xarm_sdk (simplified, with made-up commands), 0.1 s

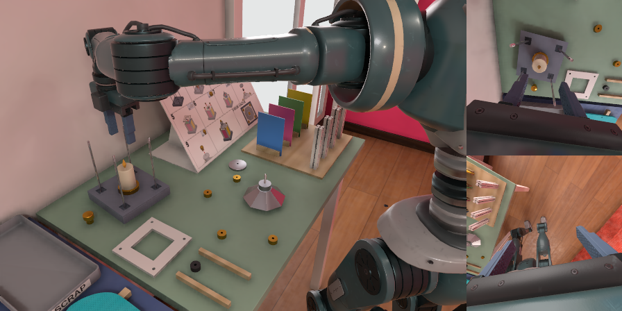R 357 -215 383, 0 0 -100, 0 -100 0, 110. L 301 645 191, 0 0 -100, -74 -68 0, 56. Base. Camera -458 493 614, 82 -12 -55, -15 -99 0
right.set_servo_cartesian([357.1, -214.6, 383.1, 180.0, 0.0, 0.0])
right.set_gripper_position(850)
left.set_servo_cartesian([301.1, 645.0, 190.7, -179.8, -0.2, -47.4])
left.set_gripper_position(432)
base.move(0.0, 0.0, 0.0)

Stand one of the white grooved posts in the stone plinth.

left.set_servo_cartesian([294.3, 619.7, 205.7, -179.9, -0.2, -47.4])
base.move(0.0, 0.1, 0.0)
